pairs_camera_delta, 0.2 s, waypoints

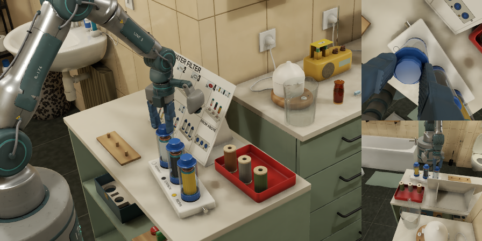R -40 24 1721, 10 86 50, 85 19 -49, 37. Base. Camera 1838, -10 -86 -50

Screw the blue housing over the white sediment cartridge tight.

position x=-1 y=+1 z=-1 rotation rx=-0.1 ry=-0.4 rz=-0.2 grip=+11 | base forward=+0 left=+0 turn_left=+0.0
